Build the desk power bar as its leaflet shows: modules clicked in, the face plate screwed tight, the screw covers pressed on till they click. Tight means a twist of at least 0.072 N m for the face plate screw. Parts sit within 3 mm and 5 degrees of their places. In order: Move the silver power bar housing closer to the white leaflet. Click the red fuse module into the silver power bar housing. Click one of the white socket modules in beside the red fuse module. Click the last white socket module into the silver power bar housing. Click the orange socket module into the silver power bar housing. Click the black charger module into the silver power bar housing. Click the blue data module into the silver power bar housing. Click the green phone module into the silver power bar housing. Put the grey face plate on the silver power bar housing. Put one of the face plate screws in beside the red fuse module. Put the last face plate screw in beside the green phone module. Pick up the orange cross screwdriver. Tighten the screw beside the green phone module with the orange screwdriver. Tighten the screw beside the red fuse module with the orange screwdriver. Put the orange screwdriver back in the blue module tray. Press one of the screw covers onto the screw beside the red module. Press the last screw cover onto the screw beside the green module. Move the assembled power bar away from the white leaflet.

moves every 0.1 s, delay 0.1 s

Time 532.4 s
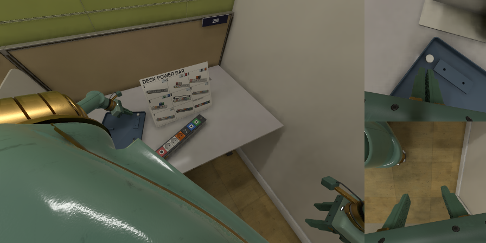C556 R610628245499600500579501561058e619564174 L418657377549583525545500411019e397582298 E537556

L503490503491481505500
L504498502489477506500
L504501502488475506500
L503502501488474506500
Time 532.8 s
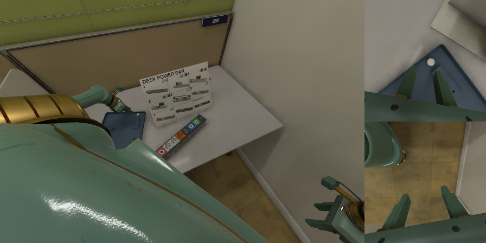C556 R610628245499600500579501561058e619564174 L419654378535590525570492429032e391573299 E537556

L504503501489474506500
L505503501488475507500
L505503501488475507500
L505503500488475506500
